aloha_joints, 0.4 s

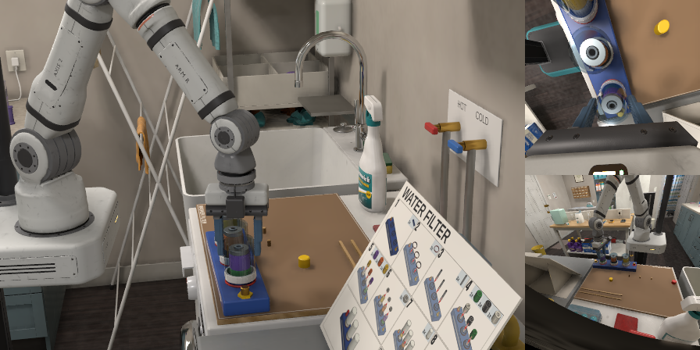R joints 31 23 118 0 39 -114, 450 -232 110, 0 0 -100, 99 -12 -1, 57. Torso joints 525. Base. Camera 450 -1549 708, 3 94 -33, 100 -5 -3
[0.537, 0.408, 2.056, -0.001, 0.683, -1.990, 0.52, 0.525, 0.000, 0.000, 0.000]

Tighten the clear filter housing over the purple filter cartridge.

[0.538, 0.406, 2.056, 0.001, 0.679, -1.898, 0.43, 0.525, 0.000, 0.000, 0.000]
